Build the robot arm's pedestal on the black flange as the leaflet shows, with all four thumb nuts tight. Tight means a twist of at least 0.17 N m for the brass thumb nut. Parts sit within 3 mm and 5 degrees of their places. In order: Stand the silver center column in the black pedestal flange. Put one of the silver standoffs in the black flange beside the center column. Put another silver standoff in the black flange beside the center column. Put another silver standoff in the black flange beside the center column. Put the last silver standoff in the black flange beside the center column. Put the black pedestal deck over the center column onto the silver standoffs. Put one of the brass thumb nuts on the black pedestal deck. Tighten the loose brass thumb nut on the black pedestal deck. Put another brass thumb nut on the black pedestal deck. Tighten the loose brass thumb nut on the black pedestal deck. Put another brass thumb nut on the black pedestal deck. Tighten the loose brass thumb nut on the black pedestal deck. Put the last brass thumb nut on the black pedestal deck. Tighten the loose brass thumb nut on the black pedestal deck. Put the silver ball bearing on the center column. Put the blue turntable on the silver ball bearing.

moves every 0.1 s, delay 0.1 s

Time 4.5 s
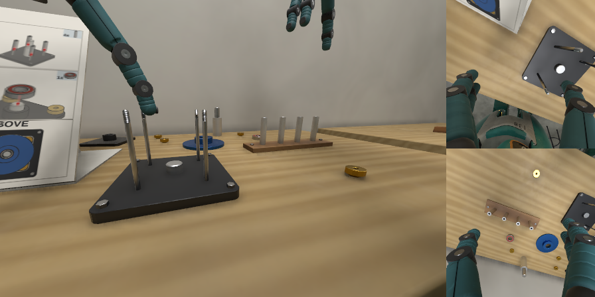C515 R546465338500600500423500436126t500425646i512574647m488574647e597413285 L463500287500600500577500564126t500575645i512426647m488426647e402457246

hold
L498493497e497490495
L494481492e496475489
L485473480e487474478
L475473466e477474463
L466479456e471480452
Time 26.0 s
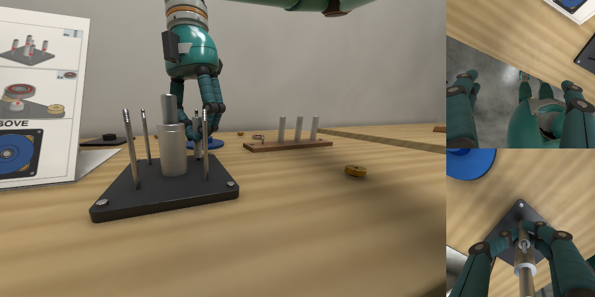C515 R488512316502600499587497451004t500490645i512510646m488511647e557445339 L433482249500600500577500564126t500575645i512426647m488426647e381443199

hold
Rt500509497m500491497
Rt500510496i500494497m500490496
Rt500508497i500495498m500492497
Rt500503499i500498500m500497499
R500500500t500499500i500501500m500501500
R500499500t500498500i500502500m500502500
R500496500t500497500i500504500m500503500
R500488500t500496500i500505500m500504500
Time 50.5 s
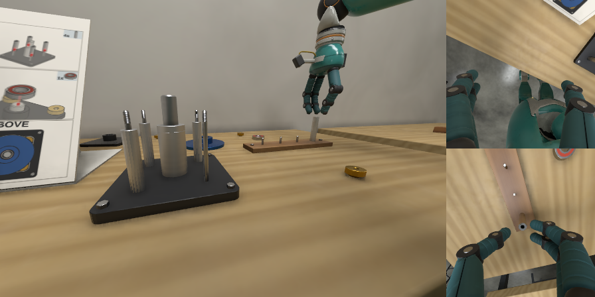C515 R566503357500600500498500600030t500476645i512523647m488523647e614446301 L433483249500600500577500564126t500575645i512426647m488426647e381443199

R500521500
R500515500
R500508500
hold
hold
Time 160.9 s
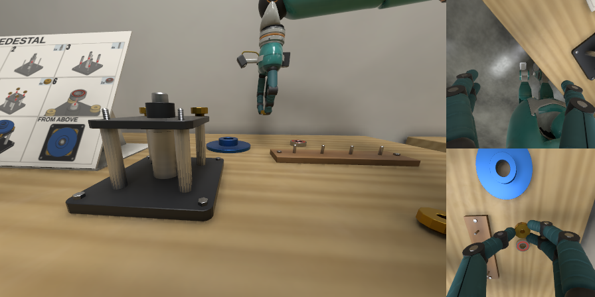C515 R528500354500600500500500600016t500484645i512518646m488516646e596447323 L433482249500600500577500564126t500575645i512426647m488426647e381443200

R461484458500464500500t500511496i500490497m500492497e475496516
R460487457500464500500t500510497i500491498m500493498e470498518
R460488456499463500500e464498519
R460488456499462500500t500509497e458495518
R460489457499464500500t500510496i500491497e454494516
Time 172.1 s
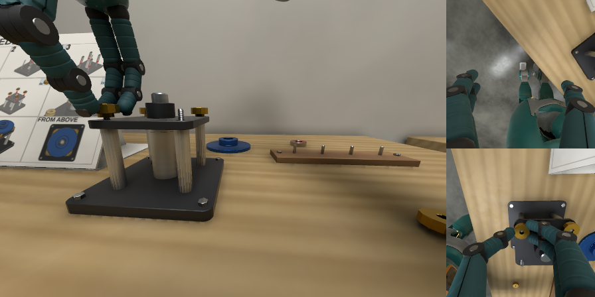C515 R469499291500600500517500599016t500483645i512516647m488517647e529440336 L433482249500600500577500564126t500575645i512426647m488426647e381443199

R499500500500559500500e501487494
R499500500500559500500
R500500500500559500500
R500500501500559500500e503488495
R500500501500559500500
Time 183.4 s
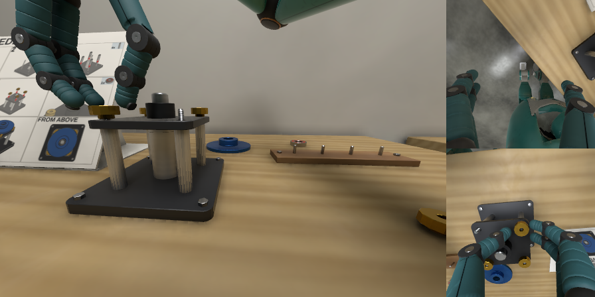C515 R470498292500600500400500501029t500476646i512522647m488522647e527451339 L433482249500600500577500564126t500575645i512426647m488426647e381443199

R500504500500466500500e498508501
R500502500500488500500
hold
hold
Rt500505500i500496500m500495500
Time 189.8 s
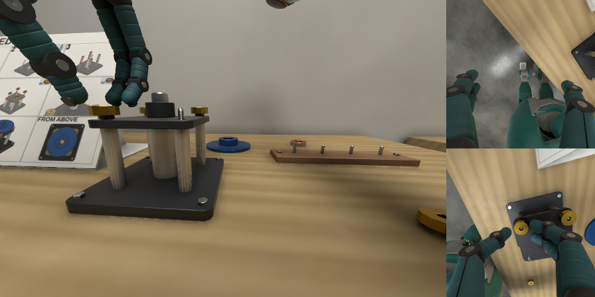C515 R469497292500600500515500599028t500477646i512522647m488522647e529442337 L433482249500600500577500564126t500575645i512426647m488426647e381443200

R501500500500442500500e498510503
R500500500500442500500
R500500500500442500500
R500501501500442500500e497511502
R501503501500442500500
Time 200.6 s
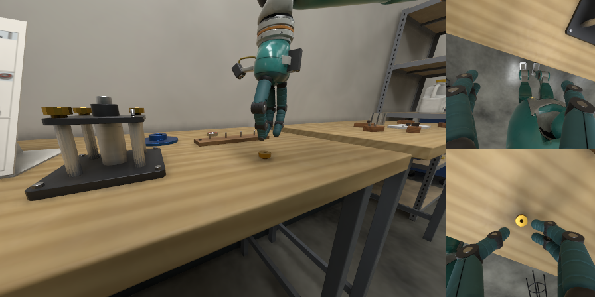C515 R522513326500600500558500582034t500474646i512525647m488525646e596447323 L433482249500600500577500564126t500575645i512426647m488426647e381443200

R499521500
R500513500
hold
hold
Rt500502500i500498500m500499500
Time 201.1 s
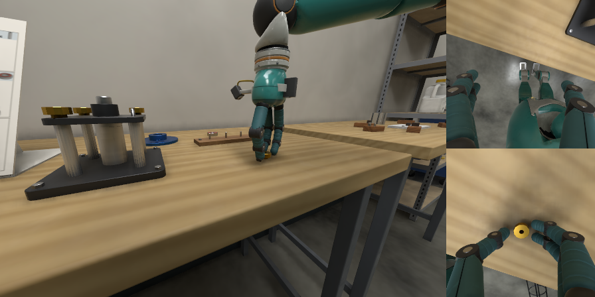C515 R522522326500600500558500582034t500474646i512525647m488525646e595449325 L433482249500600500577500564126t500575645i512426647m488426647e381443200

Rt500505500i500495500m500496500
Rt500505500i500495500
Rt500505500i500495500m500496500
Rt500505500i500495500m500496500
Rt500505500i500495500m500496500
Rt500505500i500495500m500496500
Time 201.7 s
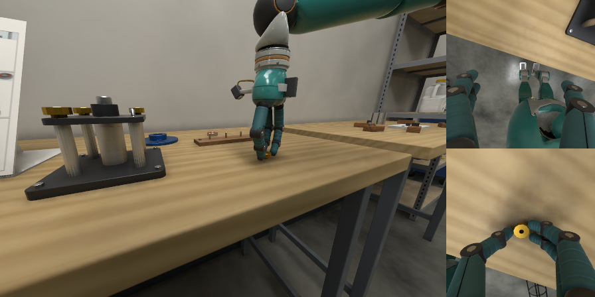C515 R522522326500600500558500582022t500480646i512519647m488520646e595449324 L433482249500600500577500564126t500575645i512426647m488426647e381443200

Rt500500499i500499500m500496501
Rt500500499m500495500
Rt500506498i500495498m500498499
Rt500512496i500491497m500495497
Rt500514495i500490496m500494497
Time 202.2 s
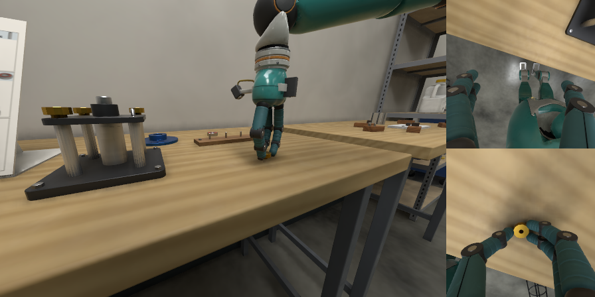C515 R522522326500600500558500582019t500481646i512517647m488516647e595449324 L433482249500600500577500564126t500575645i512426647m488426647e381443200

Rt500512496i500490497m500493497
hold
R499491500500496500500
R498479499500491500500
R489468497500480500500
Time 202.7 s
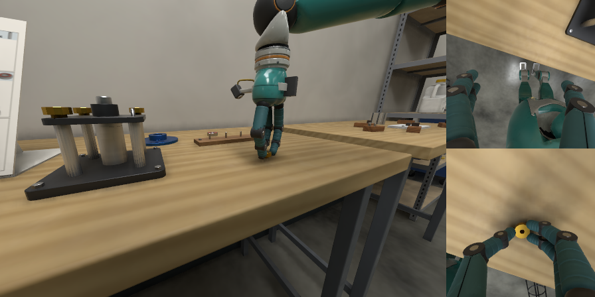C515 R521521326500600500556500583016t500484645i512517647m488517646e595448324 L433482249500600500577500564126t500575645i512426647m488426647e381443200

R476462493500467500500e479492512
R464461489500457500500i500489496
R457465486500451499500t500512496m500492497
R453471483499448499500t500513495i500487495m500490497
R450474483499445500500t500515494i500486495m500489496e443490518
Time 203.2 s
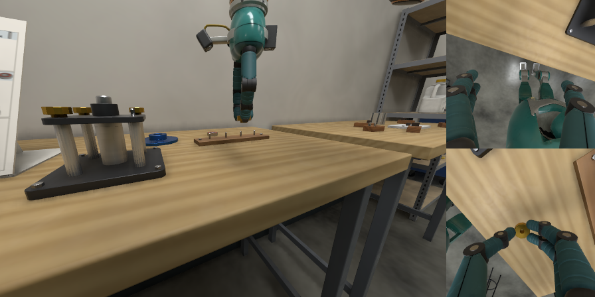C515 R507501322500600500495500600016t500484645i512517647m488517646e581444331 L433482249500600500577500564126t500575645i512426647m488426647e381443200

R449478483500445500500e440491513
R448481482500446501500e440493508
R448486482499448500500e439497504
R452490484500453500500e444500500
R462498487500460501500e458504499
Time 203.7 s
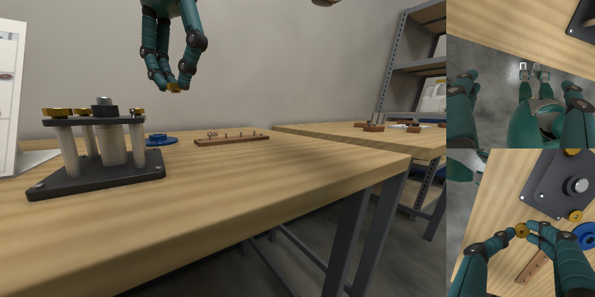C515 R479490312501600500412501548016t500484645i512517647m488517646e548440338 L433483249500600500577500564126t500575645i512426647m488426647e381443199

R477505492500471501500e477504499
R490507496500483501500i500487495m500490497e490504500
R497504499500493501500t500510496i500490497m500493498e497504501
hold
R500500500
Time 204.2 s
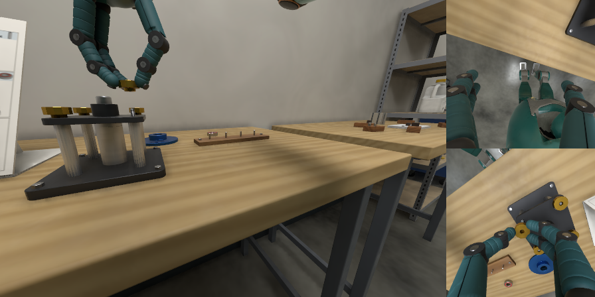C515 R467491308500600500400500503016t500484645i512517647m488517646e535442338 L433482249500600500577500564126t500575645i512426647m488426647e381443199

hold
R500502501500495500500
R500505501500488500500
R500507500500483500500
R499507500500482500500
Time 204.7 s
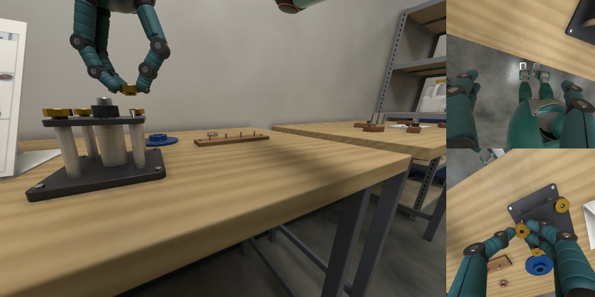C515 R467493308500600500400500494016t500484645i512517647m488517646e535444338 L433483249500600500577500564126t500575645i512426647m488426647e381443199

R499508501500488500500
R500508500
R500507500
R500507500500500500500
R500507500
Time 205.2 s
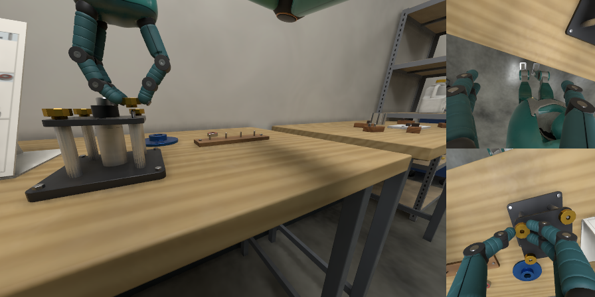C515 R467497309500600500403500476016t500484645i512517647m488517646e535447339 L433483249500600500577500564126t500575645i512426647m488426647e381443199

R500506500
R500504500
hold
Rt500512496i500489496m500492497
Rt500513495i500488496m500491497
R500501500500501500500t500515494i500487495m500490496
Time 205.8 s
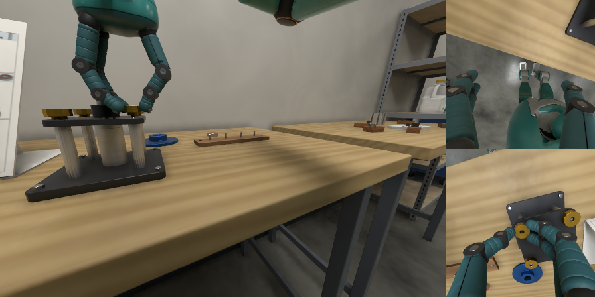C515 R467499309500600500403500476016t500483646i512516647m488517646e535448340 L433483249500600500577500564126t500575645i512426647m488426647e381443199

R500501500500518500500t500514494e501494499
R500501499500541500500t500513495i500488496m500491497
R500500499500554500500i500489496m500492497
R500501499500558500500t500509496i500492497m500494498e500492497
R499501499500559500500t500511496i500491497
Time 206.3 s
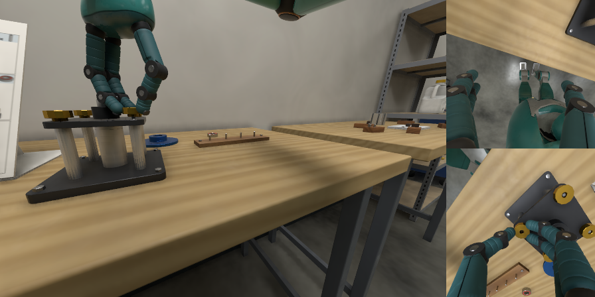C515 R467500308500600500407500537016t500483646i512516647m488516646e535446339 L433483249500600500577500564126t500575645i512426647m488426647e381444199

R499500499500559500500t500512496i500490497m500493498e500489496
R499500499500558500500i500489496m500492497
R499501499500559500500
R499501500500559500500t500512495e500492497
R499501500500559500500
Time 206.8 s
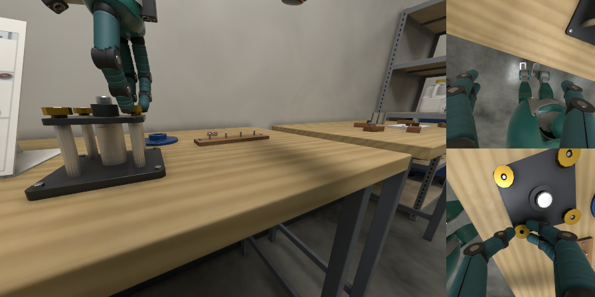C515 R467499308500600500492500600016t500483646i512516647m488517646e536440337 L433482249500600500577500564126t500575645i512426647m488426647e381443199

R499501500500559500500e499489495
R499501500500558500500
R499500501500558500500
R499500501500558500500e500491496
R499500501500559500500
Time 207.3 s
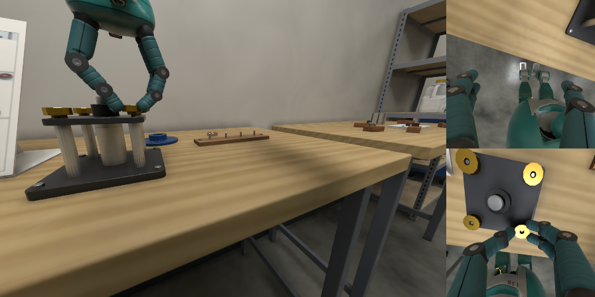C515 R466499308500600500586500552016t500483645i512516647m488517646e536435335 L433482249500600500577500564126t500575645i512426647m488426647e381443200

R500501501500559500500e501489495
R500501501500558500500
R500501501500559500500
R500501501500558500500e500489494
R501500501500558500500
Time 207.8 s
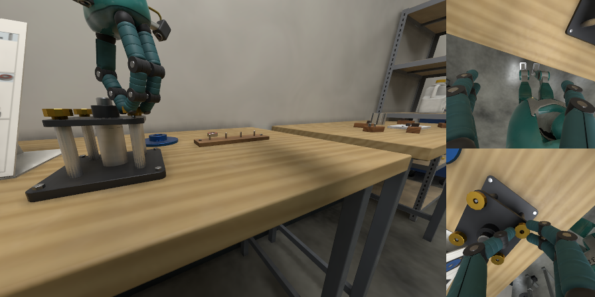C515 R466499309500600500585500447016t500483645i512516647m488517646e536431333 L433483249500600500577500564126t500575645i512426647m488426647e381443199

R501500500500559500500
R501501500500559500500e500489493
R501501500500559500500
R501500500500559500500
R501500499500559500500e499487491
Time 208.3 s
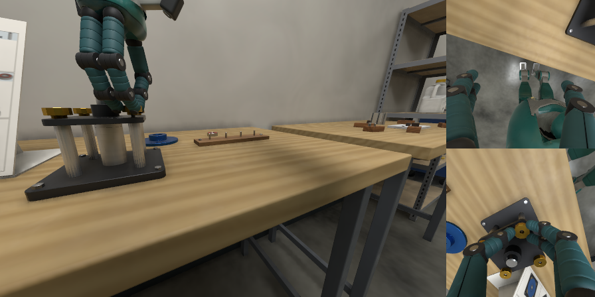C515 R467499309500600500490500401016t500483645i512516646m488516646e536424329 L433482249500600500577500564126t500575645i512426647m488426647e381443200

R501500499500558500500
R501500499500541500500
R500500500500518500500
Rt500511496i500491497m500493498
hold
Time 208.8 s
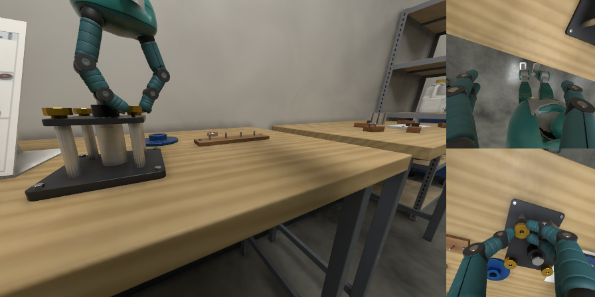C515 R467499309500600500428500431016t500483645i512516646m488516646e536419326 L433482249500600500577500564126t500575645i512426647m488426647e381443199

Rt500508498i500493498m500496499
R500499499t500504499i500497499m500498499
R500498499500499500500t500500499i500501500m500500499
R499496500500482500500t500499500i500502500m500502500
R499494500500458500500t500498500i500503500m500503500
R499495500500445500500t500497500i500504500m500504501e501508506
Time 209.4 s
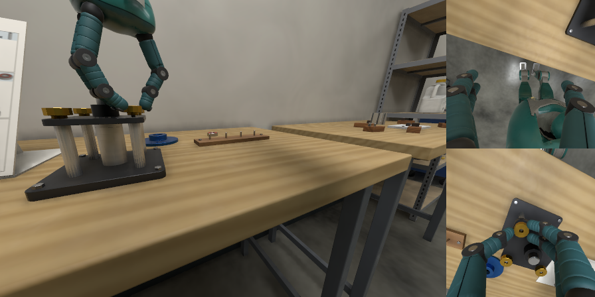C515 R467498309500600500443500418020t500481646i512518647m488518646e536420326 L433482249500600500577500564126t500575645i512426647m488426647e381443199

R499497501500442500500m500502500e501509506
R499497500500442500500t500497500
R500499500499441500500m500501501
R500500500500441500500e499510506
R500501500500441500500
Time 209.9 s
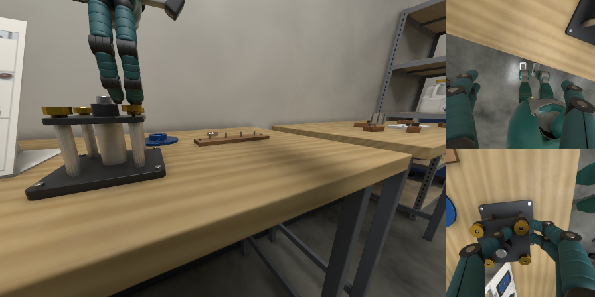C515 R466496309500600499547500412027t500477646i512522647m488521646e537426330 L433482249500600500577500564126t500575645i512426647m488426647e381443200

R499500499500441500500m500501500
R499500499500442500500e499509505
R500500499500441500500
R500500499500441500500
R500500500500442500500e498509504
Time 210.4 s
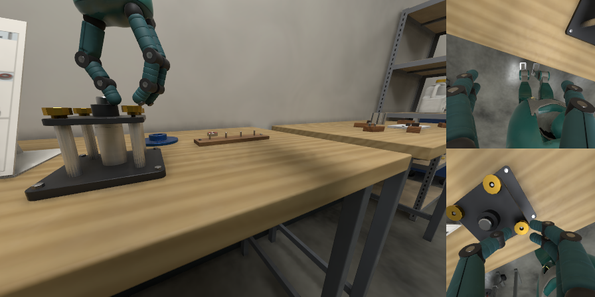C515 R466496308500600500600500503027t500477646i512522647m488522647e536431333 L433482249500600500577500564126t500575645i512426647m488426647e381443199

R500500499500441500500
R501500499500441500500
R501501500500440500500e500509504
R501501500500441500500
R501500500500442500500
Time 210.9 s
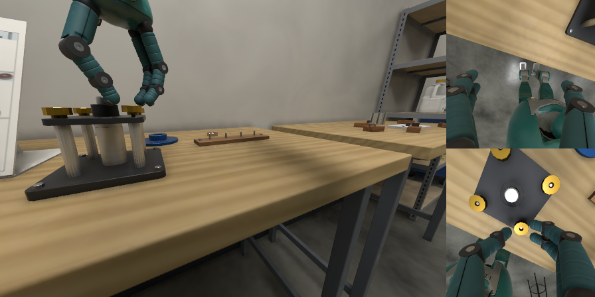C515 R466496308500600500541500591028t500477646i512522647m488522647e536436336 L433482249500600500577500564126t500575645i512426647m488426647e381443199

R501500500500442500500e499508503
R500500500499441500500
R500500500499440500500
R500500500500441500500e498510503
R500502500500441500500
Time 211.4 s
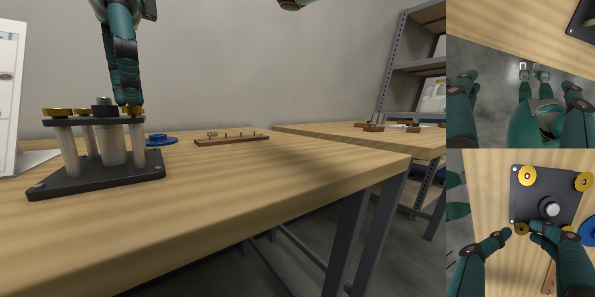C515 R467496308500600499436500577028t500477646i512522647m488522647e535442338 L433483249500600500577500564126t500575645i512426647m488426647e381443199

R501504500500441500500e499509503
R501506501500441500500e499510503
R500507501500442500500e498510503
R500506501500459500500e498507502
R499500500500482500500e499502500
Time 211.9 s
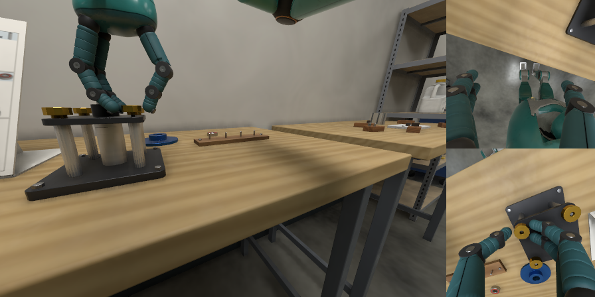C515 R467499308500600500402500481028t500477646i512522647m488522647e534448340 L433482249500600500577500564126t500575645i512426647m488426647e381443200

hold
R500501500500500500500
Rt500503500i500498500m500498500
R500500500t500506500i500494500m500495500
Rm500495500
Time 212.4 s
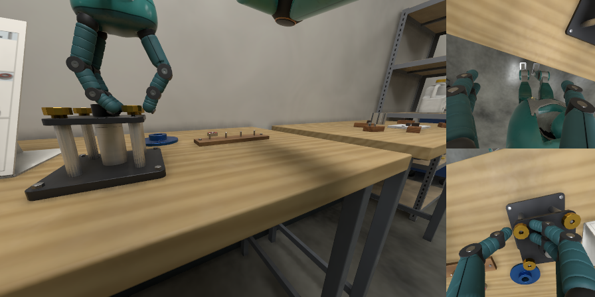C515 R467499308500600500404500473026t500478646i512521647m488521647e534448340 L433482249500600500577500564126t500575645i512426647m488426647e381443199

Rt500506500i500494500m500495500
Rt500501499i500494500m500495500
Rt500503499i500498500m500499500
Rt500508497i500495498m500496498
Rt500513495i500493496m500493497
R500500500500501500500t500515494i500491496m500491497
R500500500500518500500
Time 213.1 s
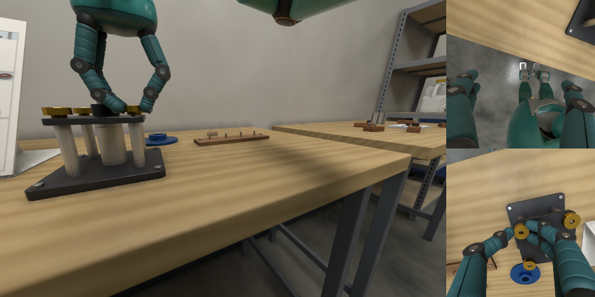C515 R467499308500600500404500474017t500482646i512516647m488516646e534448340 L433482249500600500577500564126t500575645i512426647m488426647e381443199

R500500499500541500500
R500500499500555500500i500491497e503492498
R500499499500558500500m500491497
R500500499500559500500e501490497
R500500500500559500500
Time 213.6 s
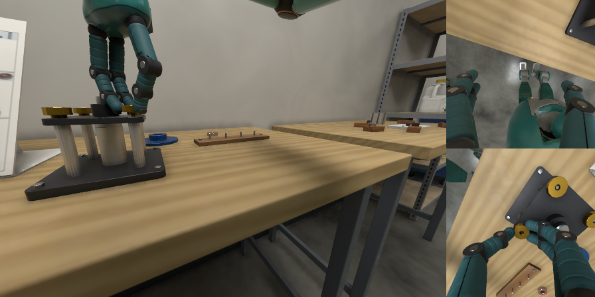C515 R467499308500600500416500555016t500483646i512516647m488517647e535446339 L433482249500600500577500564126t500575645i512426647m488426647e381443199

R500500500500559500500
R499500500500559500500e501489496
R499500500500559500500
R500499500500559500500
R500499500500559500500
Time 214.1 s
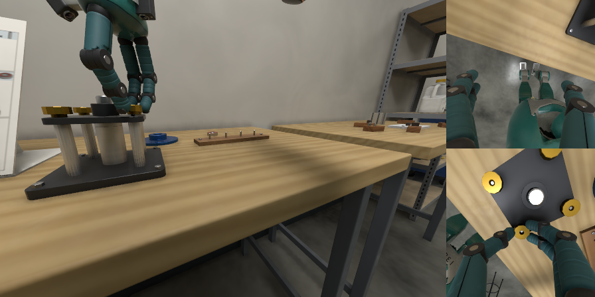C515 R466499308500600500512500599016t500483645i512516647m488517647e535440337 L433482249500600500577500564126t500575645i512426647m488426647e381443200

R500500500500559500500e500488495
R500500500500559500500
R500499500500559500500
R500500500500559500500
R500500500500558500500e501489495
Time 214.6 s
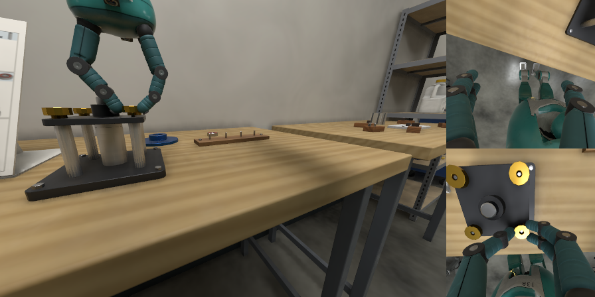C515 R466499308500600500595500533016t500483646i512516647m488517647e536436335 L433482249500600500577500564126t500575645i512426647m488426647e381443199

R501499500500559500500
R501499500500559500500
R501500500500559500500e501488494
R501500500500559500500
R501500500500559500500
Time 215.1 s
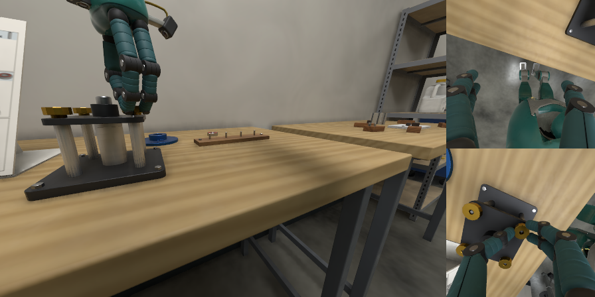C515 R466499309500600500571500430016t500483646i512516647m488516647e536430333 L433482249500600500577500564126t500575645i512426647m488426647e381443199

R501500500500559500500
R501499499500559500500e500488493
R501499499500559500500
R501500499500559500500
R500500499500558500500e499487491
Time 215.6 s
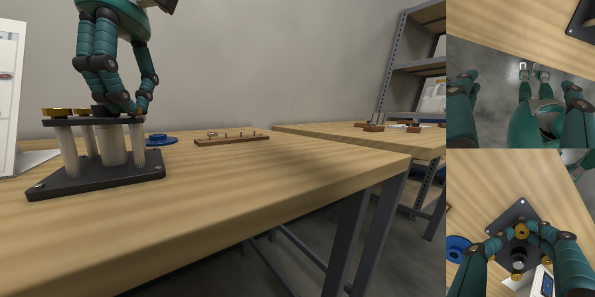C515 R467500309500600500469500405016t500483646i512516647m488517647e537424329 L433483249500600500577500564126t500575645i512426647m488426647e381443199

R500499499500541500500
R500499499500518500500
R500500500
hold
Rt500511496
